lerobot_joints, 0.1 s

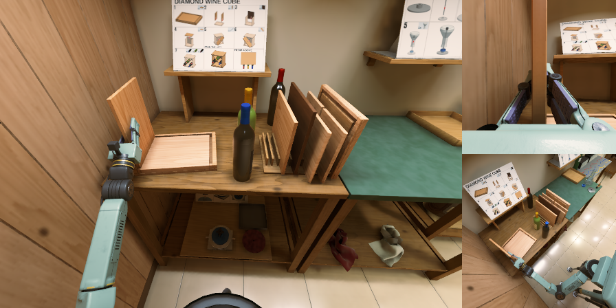R joints -83 49 69 101 136 -3 -6, 853 292 186, 90 -2 43, -2 -100 0, 12. Torso joints 618. Base. Camera 241 -10 509, 78 -9 -63, -11 -99 0
{"j1.pos": -83.4, "j2.pos": 49.2, "j3.pos": 68.8, "j4.pos": 100.8, "j5.pos": 136.1, "j6.pos": -2.5, "j7.pos": -6.2, "grip.pos": 10, "t1.pos": 617.9, "forward.pos": 0.0, "left.pos": 0.0, "turn_left.pos": 0.0}

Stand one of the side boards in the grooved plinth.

{"j1.pos": -83.5, "j2.pos": 49.2, "j3.pos": 68.9, "j4.pos": 100.7, "j5.pos": 136.1, "j6.pos": -2.7, "j7.pos": -6.2, "grip.pos": 22, "t1.pos": 617.9, "forward.pos": 0.0, "left.pos": 0.0, "turn_left.pos": 0.0}
